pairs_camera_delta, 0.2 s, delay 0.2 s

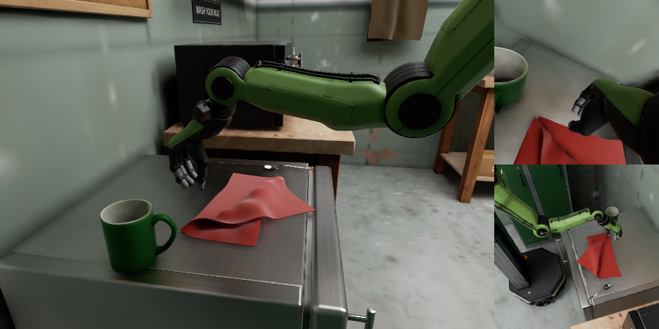R -108 36 655, 9 94 34, -85 -11 52, 18, tips 15 30 124, 21 64 125, 4 64 125, -13 64 122. Camera 354, -2 -93 -37

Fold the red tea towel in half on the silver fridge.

position x=+3 y=-11 z=+15 rotation rx=+1.7 ry=+0.2 rz=+4.1 grip=+1 thumb thumb_x=+0 thumb_y=+0 thumb_z=+0 index index_x=+0 index_y=+0 index_z=+0 middle middle_x=+0 middle_y=+1 middle_z=+1 ring ring_x=+0 ring_y=+0 ring_z=+0
